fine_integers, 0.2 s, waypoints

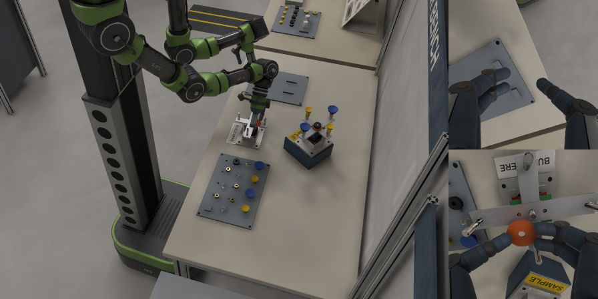R 411 163 112, 0 0 -100, -3 100 0, 27, tips 0 -23 130, 12 22 131, -12 21 131. L 246 489 120, 0 0 -100, -89 46 0, 36, tips 0 27 145, 12 -26 147, -12 -26 146. Base. Camera 709 -1020 1374, -22 61 -76, 94 35 1
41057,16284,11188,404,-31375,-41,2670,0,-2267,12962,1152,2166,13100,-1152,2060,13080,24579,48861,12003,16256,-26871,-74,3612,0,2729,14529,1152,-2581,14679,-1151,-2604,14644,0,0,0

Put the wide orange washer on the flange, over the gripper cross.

40979,16313,11809,2454,-31269,-22,1178,0,-1904,12789,1151,1898,13029,-1151,1817,12943,24589,48862,11994,16257,-26872,-80,3569,0,2717,14529,1151,-2590,14673,-1151,-2612,14639,9,-8,2
